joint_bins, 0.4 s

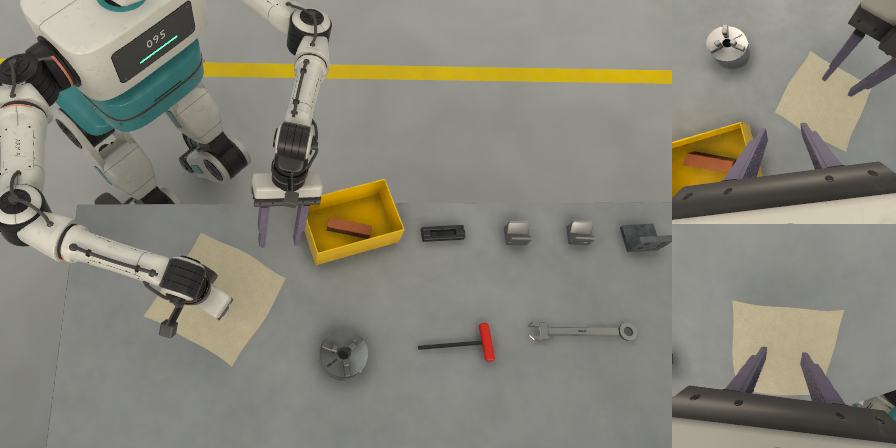R joints 102 38 -100 64 108 -91 104, 566 -275 55, -6 13 -99, -98 -19 3, 63. L joints 94 1 -78 57 88 -80 19, 587 -89 101, 18 -33 -93, -62 -77 15, 62. Torso joints 227. Camera 914 -422 1306, -20 34 -92, 73 67 8

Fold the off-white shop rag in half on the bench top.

120 135 138 107 142 124 100 125 117 128 129 142 131 150 83 129 129
